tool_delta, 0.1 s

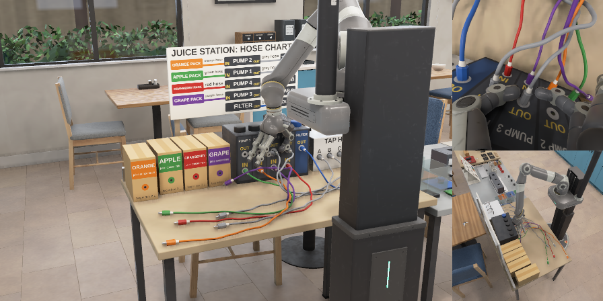R 190 585 1892, 8 99 15, -82 15 -55, 24, tips 0 -25 158, 30 122 159, 0 23 160, -30 117 164. Base. Camera 1508, -1 29 96, 100 2 0

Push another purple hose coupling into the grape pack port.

R500500500500500500502t500499500i500503498m500502499r500505496 B500500500
